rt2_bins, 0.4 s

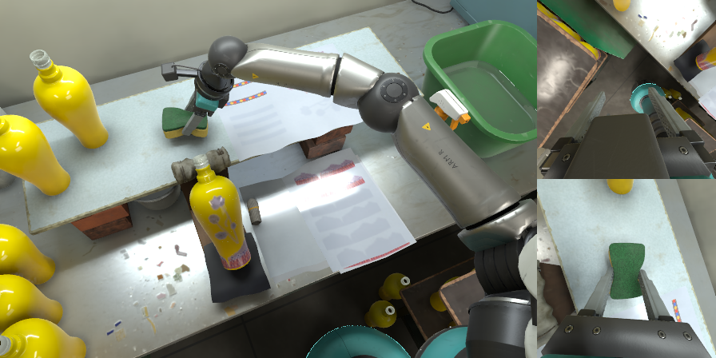R 635 -320 166, 46 8 -89, 37 -92 11, 44. L 421 188 275, 0 0 -100, 0 -100 0, 80. Camera 301 73 814, 16 -44 -88, -92 -38 3

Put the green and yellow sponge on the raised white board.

0 128 127 117 128 128 128 119 128 128 128 128 128 128 0
